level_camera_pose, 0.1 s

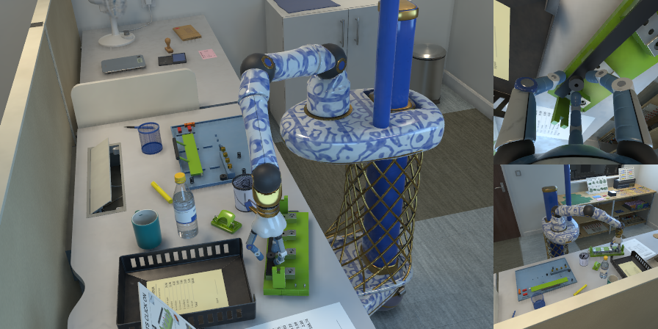R -1 1035 1159, 0 100 1, 100 0 10, 37, tips 0 -26 147, 23 13 147, -23 14 147. Base. Camera 1106, -3 54 84, 100 6 0
R500759540500600501600500510037t500500500i500500500m500500500 B500500500

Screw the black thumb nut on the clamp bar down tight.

R500759539500600501584500555037
